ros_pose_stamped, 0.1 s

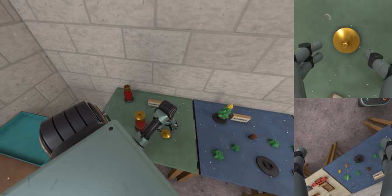R 341 -464 497, 0 0 -100, 0 100 0, 126, tips 0 -75 146, 12 74 147, -12 74 147. L 433 216 79, 11 -6 -99, -85 50 -13, 72, tips 0 45 145, 12 -44 147, -12 -44 146. Base. Head 47 47. Camera 106 57 740, 46 51 -73, 74 -68 0
right_pose: {position: {x: 0.3413, y: -0.4637, z: 0.4973}, orientation: {x: 0.000, y: -1.000, z: -0.001, w: 0.001}}
right_gripper: {position: 0.1261}
right_thumb: {thumb_x: 0.0000, thumb_y: -0.0749, thumb_z: 0.1456}
right_index: {index_x: 0.0115, index_y: 0.0737, index_z: 0.1467}
right_middle: {middle_x: -0.0115, middle_y: 0.0737, middle_z: 0.1467}
left_pose: {position: {x: 0.4331, y: 0.2161, z: 0.0787}, orientation: {x: -0.494, y: 0.867, z: -0.056, w: 0.034}}
left_gripper: {position: 0.0716}
left_thumb: {thumb_x: 0.0000, thumb_y: 0.0450, thumb_z: 0.1453}
left_index: {index_x: 0.0115, index_y: -0.0436, index_z: 0.1466}
left_middle: {middle_x: -0.0115, middle_y: -0.0438, middle_z: 0.1464}
base: {forward: 0.0000, left: 0.0000, turn_left: 0.000}
head: {pan: 0.829, tilt: 0.813}

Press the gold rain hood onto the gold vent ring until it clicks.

right_pose: {position: {x: 0.3412, y: -0.4637, z: 0.4972}, orientation: {x: 0.000, y: -1.000, z: 0.000, w: 0.000}}
right_index: {index_x: 0.0115, index_y: 0.0736, index_z: 0.1468}
right_middle: {middle_x: -0.0115, middle_y: 0.0736, middle_z: 0.1468}
left_pose: {position: {x: 0.4339, y: 0.2180, z: 0.0681}, orientation: {x: -0.494, y: 0.867, z: -0.056, w: 0.034}}
left_gripper: {position: 0.0511}
left_thumb: {thumb_x: 0.0000, thumb_y: 0.0330, thumb_z: 0.1453}
left_index: {index_x: 0.0115, index_y: -0.0316, index_z: 0.1466}
left_middle: {middle_x: -0.0115, middle_y: -0.0318, middle_z: 0.1464}
base: {forward: 0.0000, left: -0.0001, turn_left: 0.000}
head: {pan: 0.827, tilt: 0.812}
